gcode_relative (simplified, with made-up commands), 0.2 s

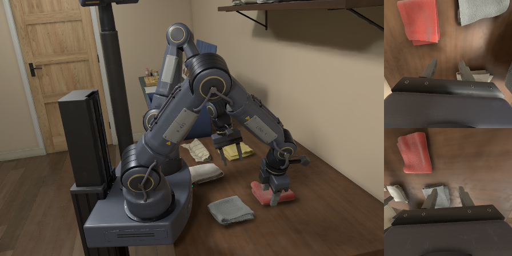R 441 -84 120, -9 34 -94, 24 -90 -35, 53. L 339 175 127, 20 -2 -98, -97 -13 -20, 55. Base. Camera 280 -1062 711, -7 94 -33, 100 5 -8

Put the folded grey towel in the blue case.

T1 G91 G1 X11.3 Y4.8 Z-0.3 A1.7 B0.0 C0.1 S52.7
T2 G91 G1 X-10.1 Y-3.9 Z-0.4 A0.6 B-1.8 C-6.4 S51.6
